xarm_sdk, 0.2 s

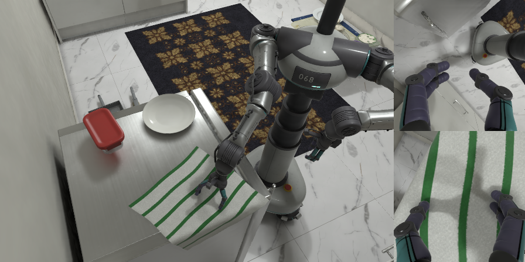R 551 -187 21, 48 -16 -86, -24 -97 5, 70, tips 0 -41 96, 8 40 97, -8 40 97. L 329 60 98, 1 -25 -97, -100 -4 0, 22, tips 0 17 96, 8 -16 96, -8 -16 96. Camera 934 -80 860, -58 -22 -79, -36 93 0
right.set_servo_cartesian([550.5, -187.5, 21.2, 176.5, -30.4, -12.1])
right.set_gripper_position(715)
right.move_thumb(0.0, -40.9, 96.2)
right.move_index(7.6, 40.4, 96.8)
right.move_middle(-7.6, 40.4, 96.8)
left.set_servo_cartesian([329.4, 60.3, 97.6, 179.8, -14.3, -87.6])
left.set_gripper_position(228)
left.move_thumb(0.0, 17.2, 96.3)
left.move_index(7.6, -16.4, 96.4)
left.move_middle(-7.6, -16.4, 96.4)

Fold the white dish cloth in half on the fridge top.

right.set_servo_cartesian([550.1, -187.6, 12.1, 176.6, -30.4, -12.2])
right.set_gripper_position(710)
right.move_thumb(0.0, -41.0, 96.1)
right.move_index(7.6, 39.9, 96.7)
right.move_middle(-7.6, 39.9, 96.7)
left.set_servo_cartesian([329.4, 60.3, 97.4, 179.8, -14.3, -87.6])
left.set_gripper_position(227)
left.move_thumb(0.0, 17.3, 96.6)
left.move_index(7.6, -17.1, 96.1)
left.move_middle(-7.6, -17.1, 96.1)
